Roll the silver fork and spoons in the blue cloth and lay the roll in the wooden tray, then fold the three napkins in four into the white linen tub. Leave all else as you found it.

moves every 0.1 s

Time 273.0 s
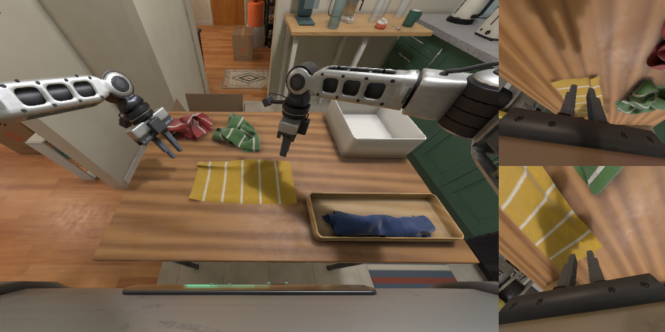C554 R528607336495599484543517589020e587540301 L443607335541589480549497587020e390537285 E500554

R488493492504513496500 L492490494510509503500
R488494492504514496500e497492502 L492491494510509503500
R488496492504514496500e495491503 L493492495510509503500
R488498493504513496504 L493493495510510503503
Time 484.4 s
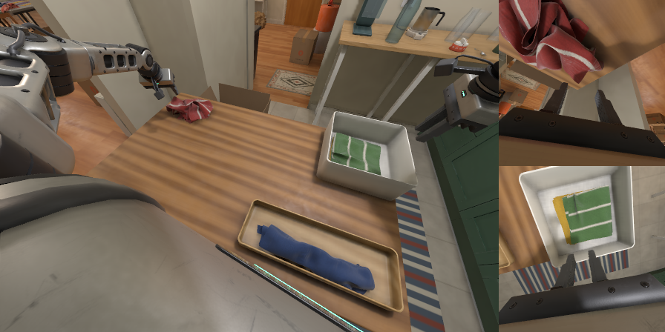C554 R610580328496599516538487592025e613534247 L414607421495584554400500491052e412536323 E529554

L498510504501505501500
L499510503500502500503
L500511502500500500500
L500511502501500500495
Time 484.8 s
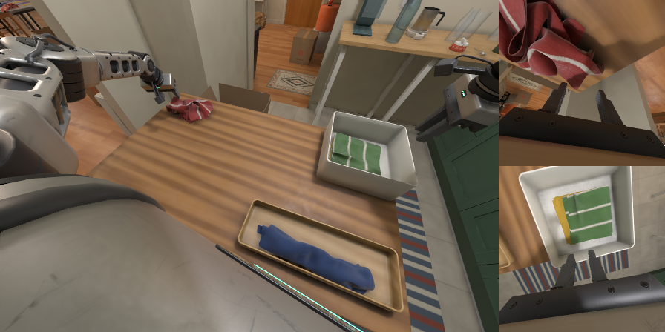C554 R610580328496599516538487592025e613534247 L414611422497584554400500494053e415539324 E529554

L500512502500500500500
L500513502
L501513502
L500512501
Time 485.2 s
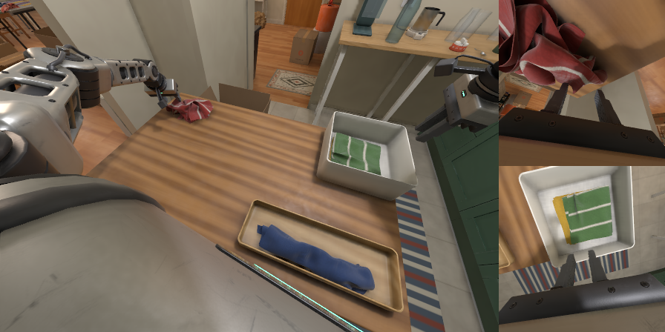C554 R610580328496599516538487592025e613534247 L414617423497584554400500494051e418543326 E529554

L499508500
hold
hold
hold
L501501500500498500493
